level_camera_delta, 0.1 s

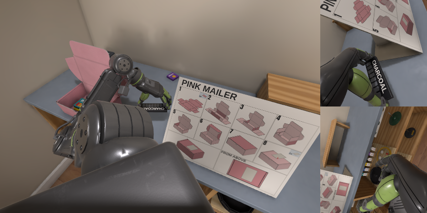R 400 448 -246, -30 12 95, 83 53 19, 72, tips 15 -12 123, 15 106 123, 6 44 75, -10 41 66, -21 39 59. L -23 469 423, 0 100 1, -100 0 -1, 96, tips 15 17 120, 21 -107 124, 4 -106 125, -12 -102 122, -28 -101 104. Base. Head 66 48. Camera 578, 0 74 67, 100 0 0

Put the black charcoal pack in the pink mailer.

R500500500500500500501t500500500i500500501m500500501r500500500l500500500 L463492481499482500498t499485503i500517504m500508500r500500500l500500500 B500500500
